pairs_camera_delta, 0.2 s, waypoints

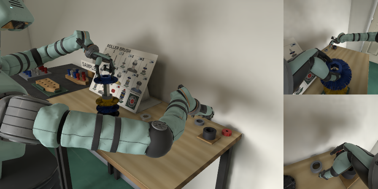R 255 92 993, 8 45 89, 99 6 -12, 41, tips 13 2 105, 13 76 105, 6 36 62. L -148 -78 973, 10 95 -28, -99 6 -15, 25, tips 14 -12 105, 13 -63 105, 5 -37 53. Base. Camera 537, 0 -92 -39

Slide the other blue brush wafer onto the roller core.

R: position x=+0 y=+0 z=+0 grip=+1 thumb thumb_x=+0 thumb_y=+0 thumb_z=+0 index index_x=+0 index_y=+0 index_z=+0 middle middle_x=+0 middle_y=+0 middle_z=+0 | L: position x=+0 y=+4 z=+2 grip=-16 thumb thumb_x=+2 thumb_y=-18 thumb_z=-3 index index_x=+1 index_y=+16 index_z=-3 middle middle_x=+0 middle_y=+0 middle_z=+1 | base forward=+0 left=+0 turn_left=+0.0
